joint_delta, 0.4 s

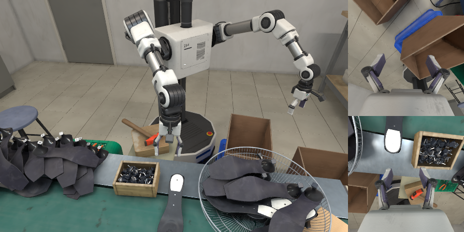R joints 136 29 77 -36 -53 32, 615 -518 136, 7 -16 -98, -55 -83 10, 66. L joints 117 0 68 0 -49 0, 680 248 28, 0 0 -100, 0 -100 0, 96. Torso joints 471. Camera 1089 -813 716, -66 45 -60, 58 82 -2

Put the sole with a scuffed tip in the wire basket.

R359468228662415471500 L501500501501500499500
